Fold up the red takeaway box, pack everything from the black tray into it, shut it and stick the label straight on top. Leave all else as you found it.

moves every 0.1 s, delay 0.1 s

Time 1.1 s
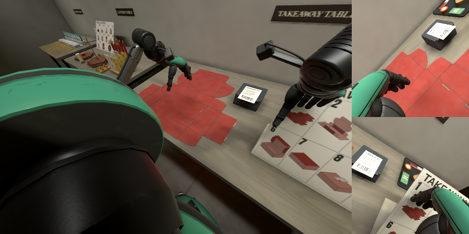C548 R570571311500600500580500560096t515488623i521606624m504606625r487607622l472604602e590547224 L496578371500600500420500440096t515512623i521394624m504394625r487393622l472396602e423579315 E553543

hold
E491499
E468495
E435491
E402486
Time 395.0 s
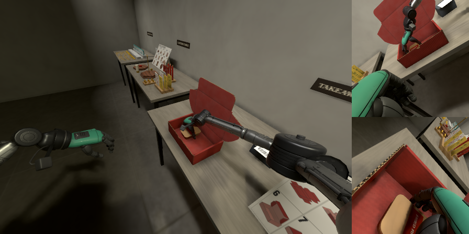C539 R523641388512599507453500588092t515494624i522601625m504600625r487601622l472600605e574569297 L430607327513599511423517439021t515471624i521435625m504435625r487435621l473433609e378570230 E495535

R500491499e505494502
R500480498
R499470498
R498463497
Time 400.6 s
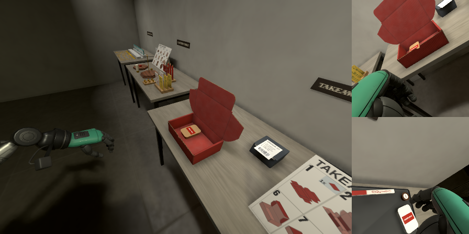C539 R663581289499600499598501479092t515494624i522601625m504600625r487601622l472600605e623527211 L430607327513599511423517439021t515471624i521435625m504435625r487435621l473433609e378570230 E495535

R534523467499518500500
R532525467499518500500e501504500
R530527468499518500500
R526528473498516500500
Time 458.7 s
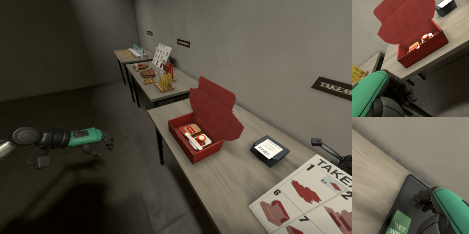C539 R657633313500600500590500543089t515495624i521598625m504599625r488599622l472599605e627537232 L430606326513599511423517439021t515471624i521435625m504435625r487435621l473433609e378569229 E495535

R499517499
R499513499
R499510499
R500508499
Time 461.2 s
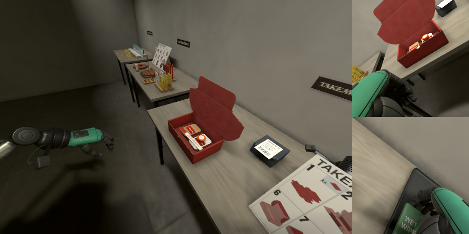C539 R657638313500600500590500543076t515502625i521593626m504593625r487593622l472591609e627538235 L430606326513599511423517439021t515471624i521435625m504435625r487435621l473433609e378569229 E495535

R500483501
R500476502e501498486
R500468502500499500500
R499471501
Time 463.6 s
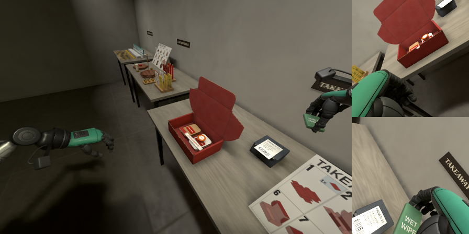C539 R613567332501600501548499588075t515502625i521593626m504593625r487593622l472591609e627534230 L430606327513599511423517439021t515471624i521435625m504435625r487435621l473433609e378569229 E495535

R452484504500488501500
R451488503500488500500
R449491501499487500500
R449493499499487500500
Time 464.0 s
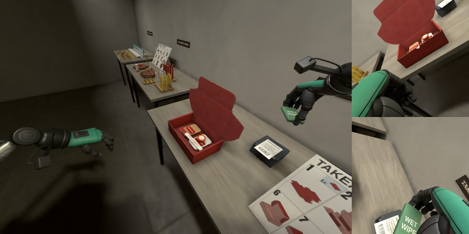C539 R594562333501600501533499594076t514502625i521592626m505593625r488593622l472591609e627534236 L430606327513599511423517439021t515471624i521435625m504435625r487435621l473433609e378569229 E495535

R449496499500488500500t501513500m500496500
R449500500500488500500
R449503504500487500500
R450507509500487500500e491500536
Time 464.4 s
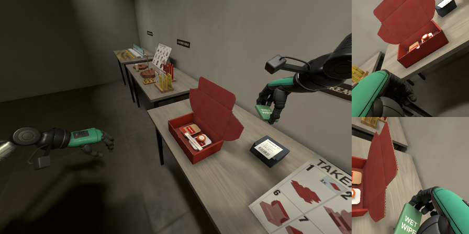C539 R569561334501600500512500599075t514502624i521592626m505593625r488593622l472591609e625535252 L430606327513599511423517439021t515471624i521435625m504435625r487435621l473433609e378569229 E495535

R452511515500487500500
R455512520500487500500
R458515523500487500500e483504536
R460516525500487500500
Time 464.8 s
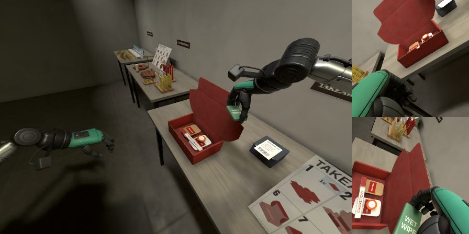C539 R551566341502600500495500600075t514502624i521592626m505593625r488593622l472591609e620536265 L430607327513599511423517438021t515471624i521435625m504435625r487435621l473433609e378570230 E495535

R463518529501488501500
R468521534501489501500
R473524538501489500500
R476526539501490500500e477508525
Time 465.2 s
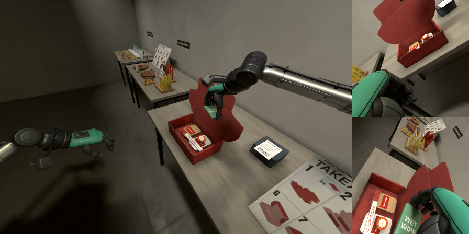C539 R536575355502600500477500597075t514502624i521592626m505593625r488593622l472591609e611539280 L430607327513599511423517438021t515471624i521435625m504435625r487435621l473433609e378570230 E495535

R478528538501491501500
R481530536501491501500t501513501i499493501
R484533534501492500500
R487536533501493500500
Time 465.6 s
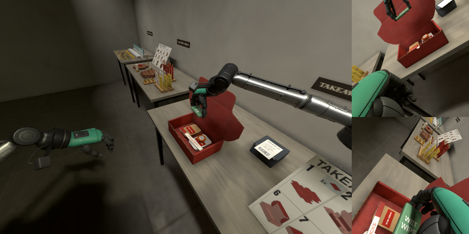C539 R525589372502600500462501592075t515502625i521592626m505593625r488593622l472591609e597545293 L430606327513599511423517439021t515471624i521435625m504435625r487435621l473433609e378569229 E495535

R491539531501494501500
R496542529502495501500
R500539524502496500500e482513508
R502530518501498500500
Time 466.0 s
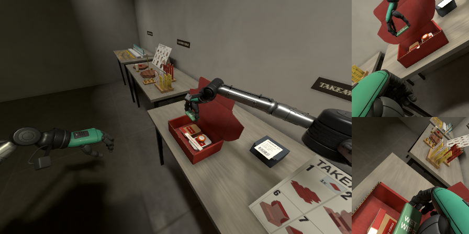C539 R522606384502600500454500589075t515502625i521592626m504593625r488593622l472591609e587551298 L430606327513599511423517439021t515471624i521435625m504435625r487435621l473433609e378569229 E495535

R502517511
R502507504501500500500
hold
hold
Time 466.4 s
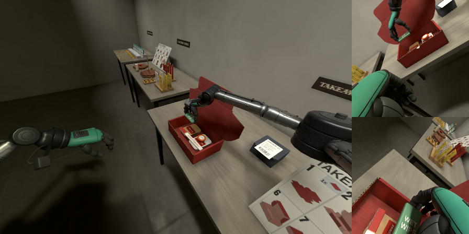C539 R522611387502600501453500588075t515502625i521592626m505593625r488593622l472591609e584553298 L430606326513599511423517439021t515471624i521435625m504435625r487435621l473433609e378569229 E495535

hold
R501507502
R502516502
R502524502
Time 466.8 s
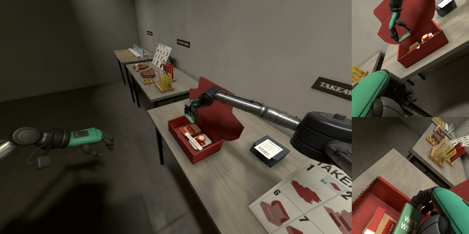C539 R523613388502600501454500589075t515502625i521592626m505593625r488593622l472591609e584553298 L430606327513599511423517439021t515471624i521435625m504435625r487435621l473433609e378569229 E495535

R502529502
R502532502
R503531502
R502526502
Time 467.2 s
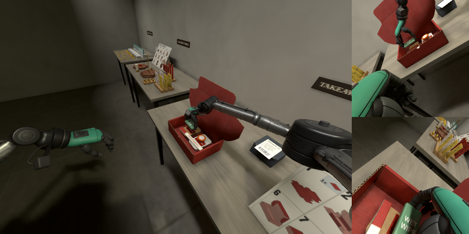C539 R524627389502600501454500589075t515502625i521592626m505593625r488593622l472591609e580560298 L430606326513599511423517439021t515471624i521435625m504435625r487435621l473433609e378569229 E495535

R502521501
R501515500
R500510500
R500506500
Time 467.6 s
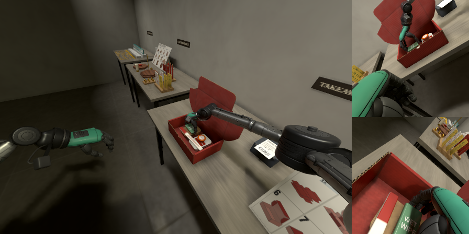C539 R524635389502600501454500589075t515502625i521592626m505593625r488593622l472591609e577563298 L430606326513599511423517439021t515471624i521435625m504435625r487435621l473433609e378569229 E495535

R500504500t500510500i500495500m499497500r500498500
R500502500t500503500i500498500m500499500r500499500
Rt500499500i500501500m500501500r500501500
Rt500499500i500502500m501502500r500502500l500501499
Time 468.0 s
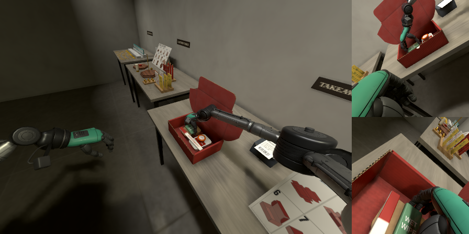C539 R524636389502600501454500589077t515501625i521593626m504593625r488593621l472591609e577564298 L430606327513599511423517439021t515471624i521435625m504435625r487435621l473433609e378569229 E495535

Rt500499500i500502500m500502500r500503500l500502499
Rt500498500i500502500m500503500r500503500l500503499
Rt500495500i500505500m500506500r500506500l499507497
Rt500495500i500504500m500505500l500507497
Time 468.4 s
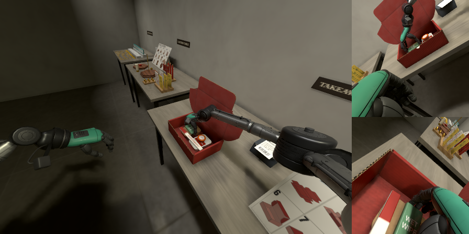C539 R524636389502600501454500589082t515499625i521596626m504596625r488596622l473591608e577564298 L430606326513599511423517439021t515471624i521435625m504435625r487435621l473433609e378569229 E495535

Rt500496500l500507497
hold
Rl499505498
hold
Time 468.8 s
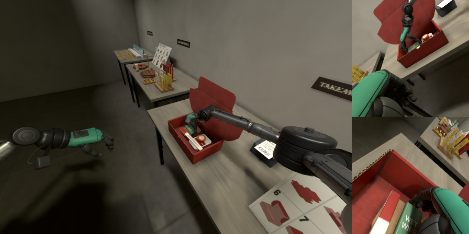C539 R524636389502600501454500589090t515494624i521599626m504600625r487600622l473599605e577564298 L430606326513599511423517439021t515471624i521435625m504435625r487435621l473433609e378569229 E495535

hold
R500491500i500501500e504493501
R500481499
R499470498
R498463496
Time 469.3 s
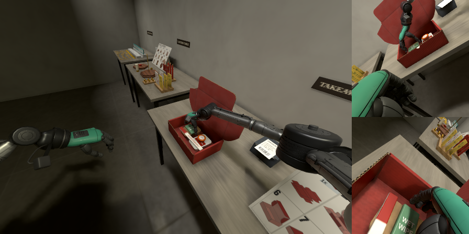C539 R524632389502600501454500589091t515494625i521600626m504600625r487600622l472600605e579561298 L430606326513599511423517439021t515471624i521435625m504435625r487435621l473433609e378569229 E495535

R499456492500502500500
R502453487500503500500
R503453480500505499500e523478494
R504455475500507499500
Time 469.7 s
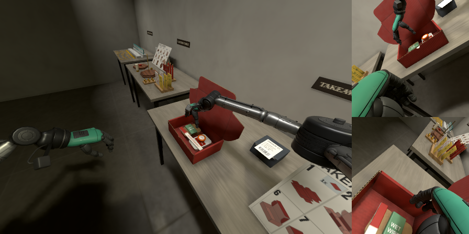C539 R524611384502600502457499590091t515494625i521600626m504600625r487600622l472600605e589552296 L430606326513599511423517439021t515471624i521435625m504435625r487435621l473433609e378569229 E495535

R504457472499508499500
R505460469499508499500
R509462467499510499500
R512466467499511499500
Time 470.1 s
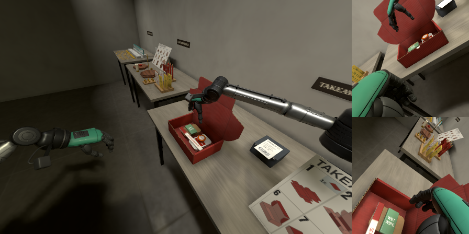C539 R526593372503600502468499595091t515494625i521600626m504600625r488600622l472600605e599546291 L430606327513599511423517439021t515471624i521435625m504435625r487435621l473433609e378569229 E495535

R508480478499507499500
R503493492
R500500500499500500500
hold
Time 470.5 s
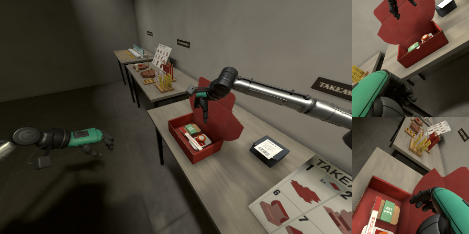C539 R529586365504600502477499597091t515494625i521600626m504600625r488600622l472600605e602544289 L430606327513599511423517439021t515471624i521435625m504435625r487435621l473433609e378569230 E495535

R501498498500501500500
R509487484500506500500e509491493
R517476471500511500500
R523473464500513500500
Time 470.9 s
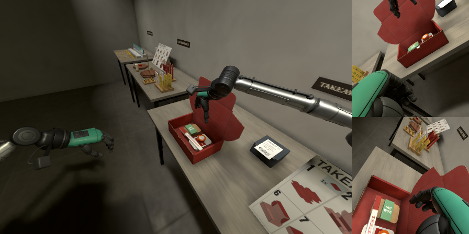C539 R532582360504600502482499598091t515494625i521600626m504600625r488600622l472600605e606541285 L430606326513599511423517439021t515471624i521435625m504435625r487435621l473433609e378569229 E495535

R526474463500514500500
R529477465499515500500
R531478467499515500500t500501500i500498500m500499501r500499500l500499500
R535480470499516500500t500504501m500498501
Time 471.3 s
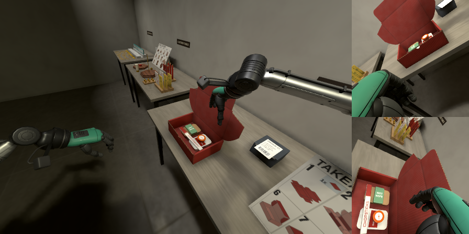C539 R543572345504600502504498600091t515494625i521600626m504600625r488600622l472600605e615537275 L430606327513599511423517439021t515471624i521435625m504435625r487435621l473433609e378569229 E495535

R539483472499517500500t500502500m500497500r500498500l500499500
R542486476499517501500t500502500m499500500r500498500l500499501
R545488480499517501500t500506501i500498501m500499500r500496500l500498502
R547490483499517500500t500502500i500497500m500497500r500497500
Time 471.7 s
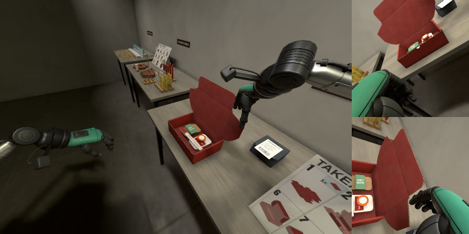C539 R558565334503600501525498597086t515497625i521598626m504598625r488598622l472599605e621536264 L430606326513599511423517439021t515471624i521435625m504435625r487435621l473433609e378569229 E495535

R549492486499517500500t500502500i500499500m500498500r500496500l500496502
R550495489500517500500t500497499i500502499l500501500
R551497491500517500500t500501499i500498499m500495500r500495500l500498501
R552499492500517500500t500502500m500495500l500497501
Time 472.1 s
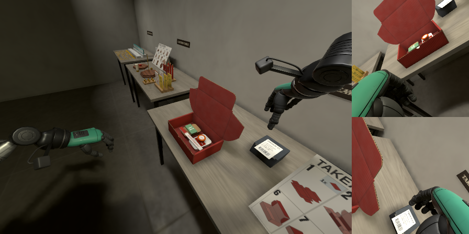C539 R578562328502600500549499587082t515499625i521597626m504596626r488594621l472596607e626535248 L430606326513599511423517439021t515471624i521435625m504435625r487435621l473433609e378569229 E495535

R553501494500516500500t500504500i500495500r500496500l500495502
R552504494500516500500t500504500i500494500m500496500
R550507492500517500500i500494501m500495500r500497500l500497501e501502477
R548509490501517500500t500503500i500495500
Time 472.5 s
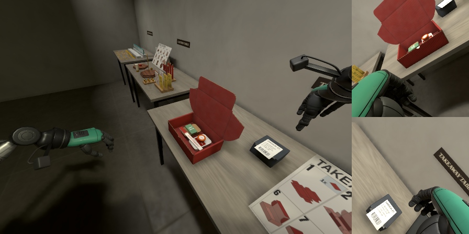C539 R604563324501600500571500570072t515503625i521590625m504590626r488589621l472591609e627534232 L430606326513599511423517439021t515471624i521435625m504435625r487435621l473433609e378569229 E495535

R547510489501517499500t500504500i500496500m500497500r500497500l500497500
R547510488500517499500t500501500i500501500m500499500
R547510488500518499500t500506500i500498500m500498500r500498500
R546512486500518499500t500503500e499502488
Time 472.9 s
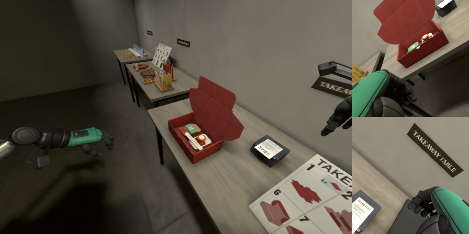C539 R625567319501600500587499549066t515506625i521587626m504586626r488586621l472588609e626533224 L430606326513599511423517439021t515471624i521435625m504435625r487435621l473433609e378569229 E495535

R544513485501518499500t500503500r500499500l500499500
R544514484501517499500m500499500
R545515482500517499500t500504500i500498500m500499500
R544515481500517499500t499500500i500499500
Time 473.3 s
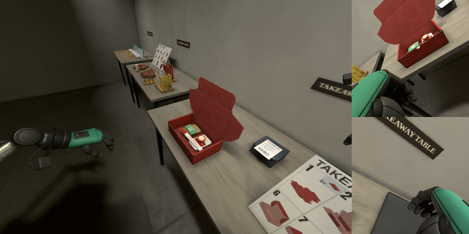C539 R644574312502600500597498524060t515510625i521585625m504585626r488585621l472587609e626534220 L430606327513599511423517438021t515471624i521435625m504435625r487435621l473433609e378570229 E495535

R542516479500517498500
R541518478500516498500t500498500i500501500
R540520477500515498500
R541520477500513499500e499502497
